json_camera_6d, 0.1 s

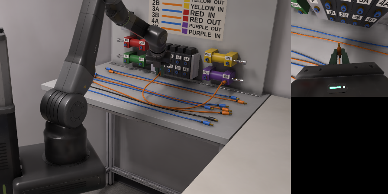R 69 -117 1678, 9 64 76, 97 13 -23, 12. Base. Camera 565, 4 -93 -36
{"arm": {"position": [0.069, -0.117, 1.678], "rotation": [0.244, -0.756, 0.608, 0.966, 0.130, -0.225], "gripper": 0.012}, "base": [0.000, 0.000, 0.000]}

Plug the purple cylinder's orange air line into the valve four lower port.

{"arm": {"position": [0.118, -0.106, 1.676], "rotation": [0.373, -0.737, 0.564, 0.912, 0.180, -0.368], "gripper": 0.000}, "base": [0.000, 0.000, 0.000]}
